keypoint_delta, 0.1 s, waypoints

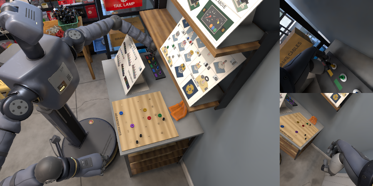R -178 730 164, 0 100 0, 93 0 37, 11, tips 17 28 107, 17 66 108, 6 43 74, -10 40 66, -21 39 60. L 109 998 1117, -1 100 3, 0 3 -100, 5, tips 15 -38 125, 25 -59 125, 6 -57 125, -10 -43 56, -22 -42 51. Base. Camera 1082, -1 81 58, 100 1 0

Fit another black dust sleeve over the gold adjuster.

R498500500498501497506500501t500500500i500500500m500500499r500500500l500500499 L495502494510501511510500501t501488496i498507497m500505498r500500500l500500500 B500500500
